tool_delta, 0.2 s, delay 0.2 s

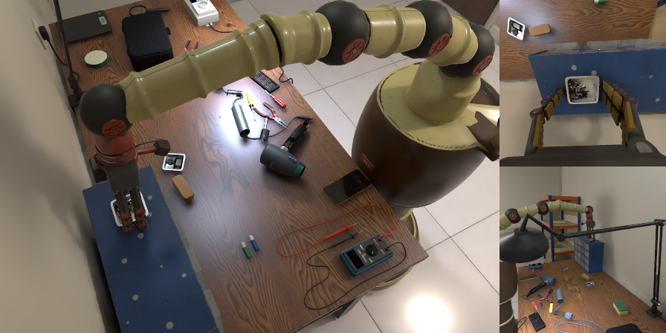R -251 697 375, -14 99 -6, 44 0 -90, 86. Camera 1020, 1 82 57, 100 -1 0

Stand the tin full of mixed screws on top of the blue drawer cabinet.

R498500482500500500500
